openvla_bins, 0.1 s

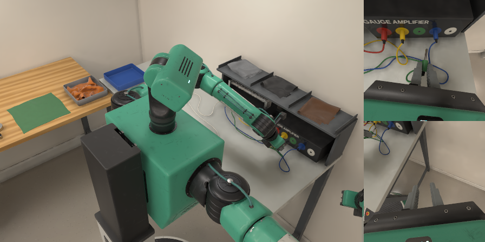R 566 273 1051, 16 26 95, 96 20 -22, 26. L 431 113 1390, 53 46 71, 43 57 -70, 12. Base. Camera 1891, 0 -77 -64

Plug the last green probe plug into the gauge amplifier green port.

128 128 128 128 128 128 61 133 129 134 129 118 119 1 128 128 128
